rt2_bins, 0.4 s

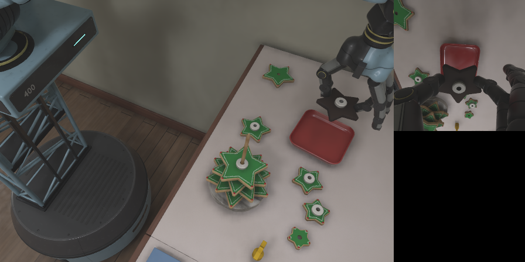R 877 241 169, -1 -1 -100, 98 -21 -1, 59, tips 0 -42 176, 30 96 176, 0 40 178, -30 94 176. Camera 746 -380 759, -23 54 -81, 92 39 0

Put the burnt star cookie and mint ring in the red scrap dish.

0 131 131 70 128 128 128 182 128 128 128 128 128 128 128 128 128 128 128 128
